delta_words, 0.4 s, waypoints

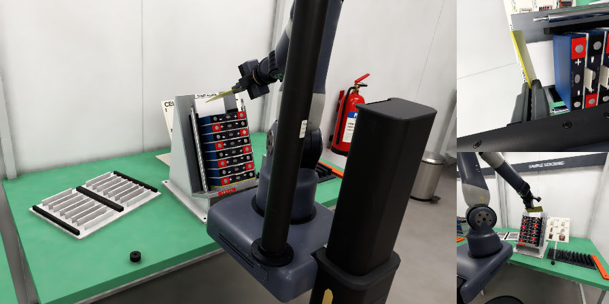R 51 295 1206, -50 53 69, 44 84 -33, 2. Base. Camera 704, 3 40 92, 100 -8 0

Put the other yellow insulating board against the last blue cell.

R left 2 down 27 near 34 tipnear 6 cw 6 tipleft 5 close 2 B500499500
